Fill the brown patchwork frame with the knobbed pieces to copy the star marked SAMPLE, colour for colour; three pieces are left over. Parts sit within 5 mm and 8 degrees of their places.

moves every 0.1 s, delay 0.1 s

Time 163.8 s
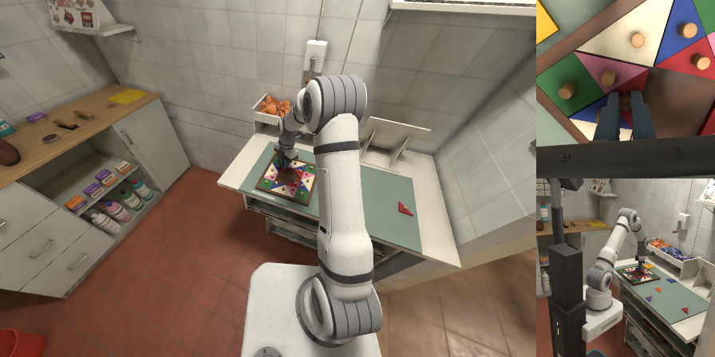C550 R517660402500600501563501422011e526543329

R500500500500500500511
hold
hold
R500498500
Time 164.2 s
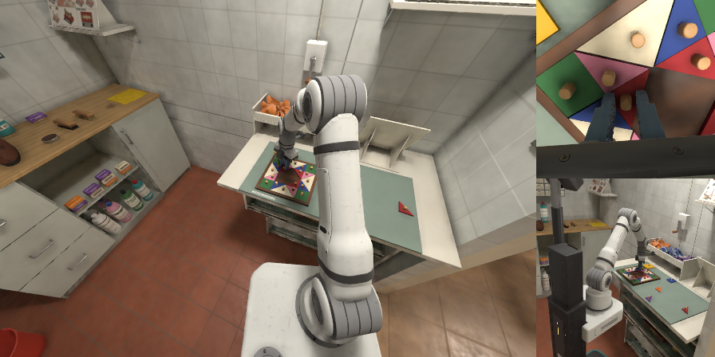C550 R517660402500600501563500422022e526542329

R500487500
R500475499
R506474496
R515481492500499500507
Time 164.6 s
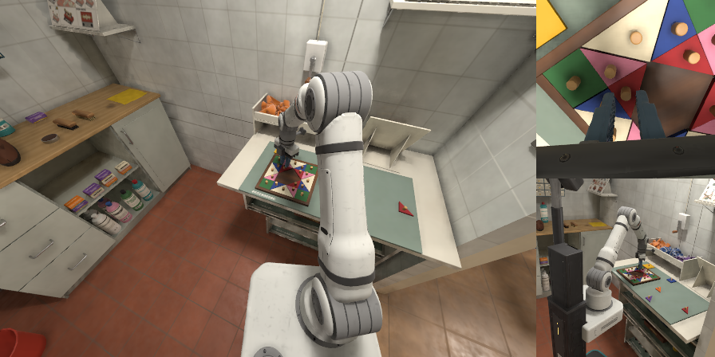C550 R518653401500600501563501422022e526540327

R530489485
R543495478500499500500
R556499472500498500500
R563500469
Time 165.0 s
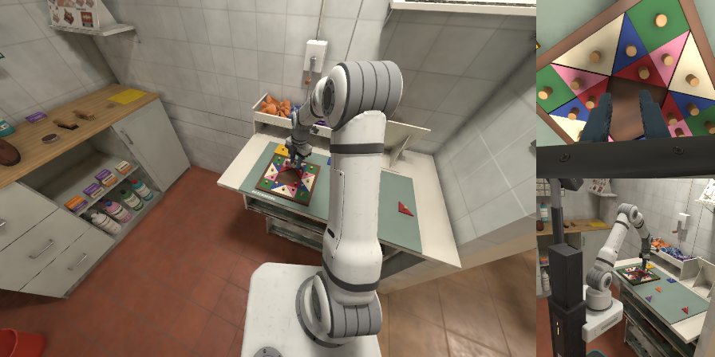C550 R532649394500600501564501423029e532534320

R566499468499498500500
R565497467499498500500
R565498468500498500500
R566499468500498499500
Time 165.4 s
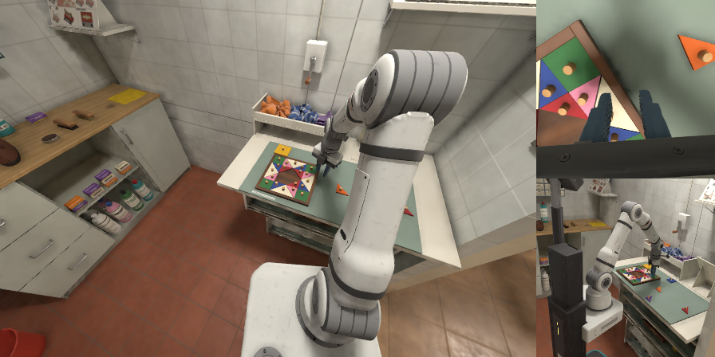C550 R559648380499600501566501425029e544529312

R566501468
R566501468499498499500
R568500468
R569500469500498499500
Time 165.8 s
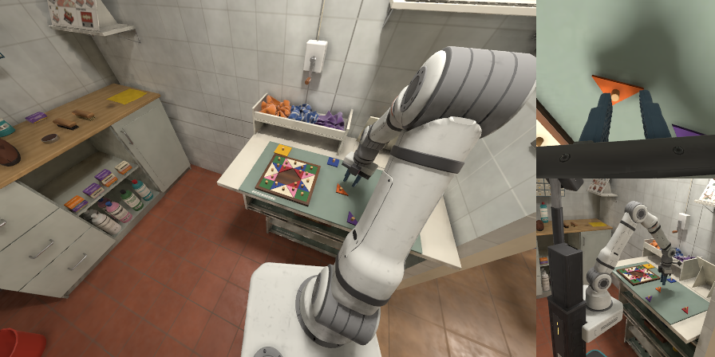C550 R587649366499600501569501427029e555527304

R569501469500498499500
R568502468500498499500
R567504469500498499500
R563505471
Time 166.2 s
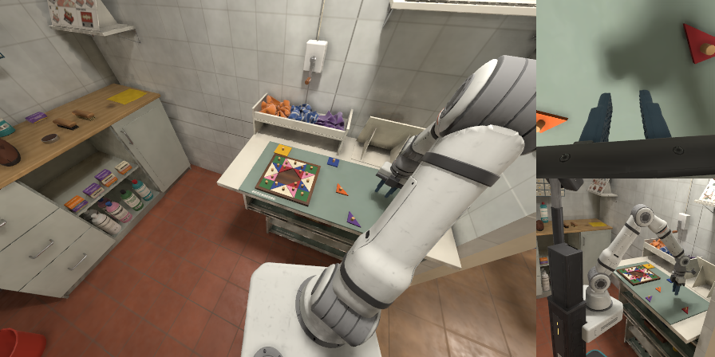C550 R615649352499600501571501429029e568528299

R551507477499499500500
R537507483499499500500
R522507491499499499500
R511505496
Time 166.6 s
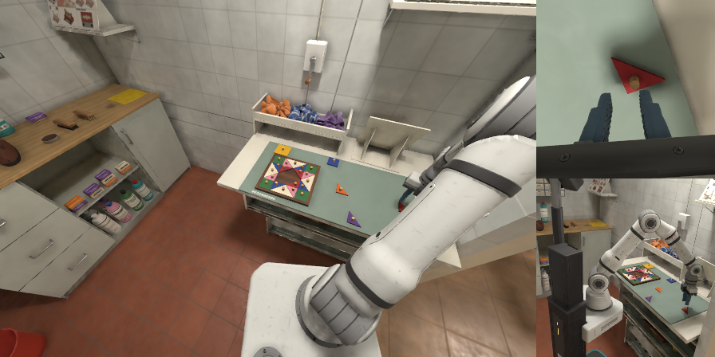C550 R634652342499600501572501430029e579533297

R504502499
hold
R500500500
hold
R500501500
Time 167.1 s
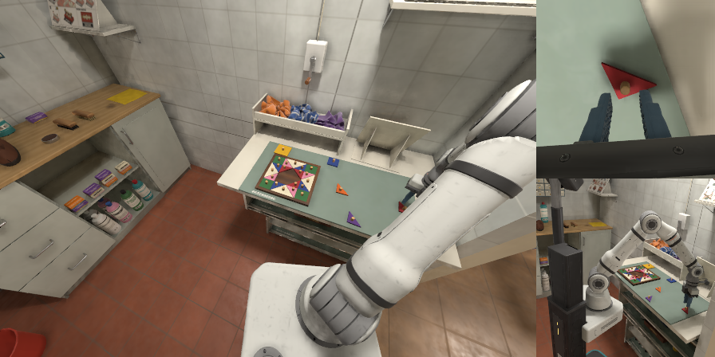C550 R636653342500600500572500430029e581534297

R500507501
R501514501
R501517501
R500514500
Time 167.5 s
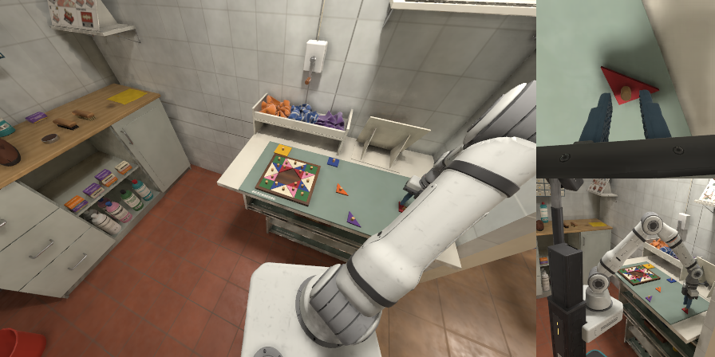C550 R636656342500600500572500430029e583535298

R499509500
R500506500
hold
hold
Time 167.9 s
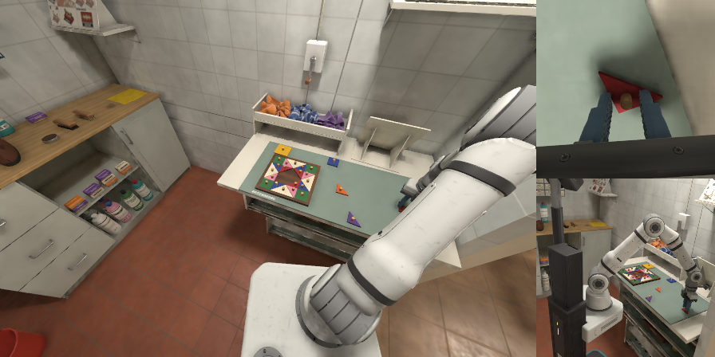C550 R636661342500600500572500430029e585537300

R500499500501500500471
hold
R500500500500500500500
hold
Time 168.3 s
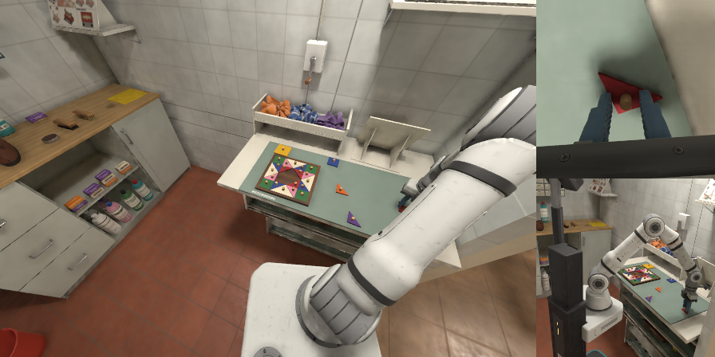C550 R636661342500600501572501431024e585537300

hold
hold
hold
hold
R500481500
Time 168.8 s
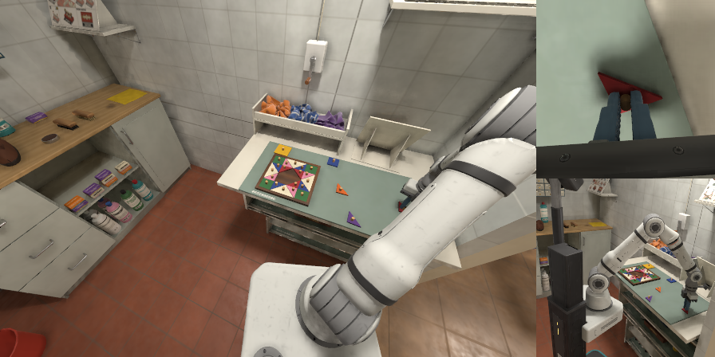C550 R636661342500600501572501431011e585537300

R499463501
R493461502
R485473504
R471486509
